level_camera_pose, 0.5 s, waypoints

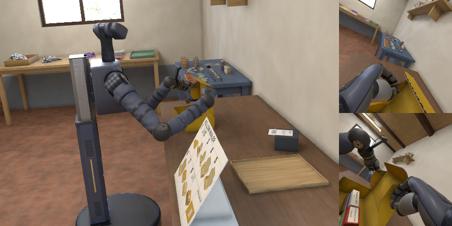R 178 553 1917, 11 67 73, 9 -74 67, 3, tips 15 37 124, 21 54 125, 4 56 125, -12 56 122, -28 59 110. L 128 529 2168, 89 42 20, 22 1 -98, 0, tips 14 -42 124, 19 -54 125, 4 -53 124, -10 -43 56, -22 -42 51. Base. Camera 1517, -2 31 95, 100 6 0
R545638729511567573509426567003t500500500i500500500m500500500r500500500l500500500 L532632792589542520522501402000t500500500i500500500m500500500r500500500l500500500 B500500500

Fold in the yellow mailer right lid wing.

R544638732514567573512426566005i500504501r500501500l500501500 L532633792588542521523501403000t503468483i501517492m501515492l501501501
